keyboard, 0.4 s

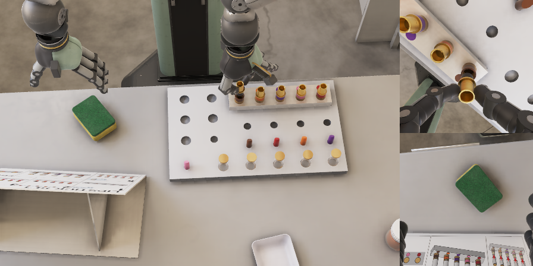R -302 1178 739, 0 100 0, 100 0 3, 126, tips 0 -75 145, 23 74 147, 0 74 147, -23 74 147. L 67 1255 771, 4 100 4, -74 5 -67, 13, tips 0 17 144, 23 -87 141, 0 -14 146, -23 -88 140. Base. Camera 2255, -2 89 46, 100 2 0

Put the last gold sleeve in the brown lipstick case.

L> f1 s1 x13
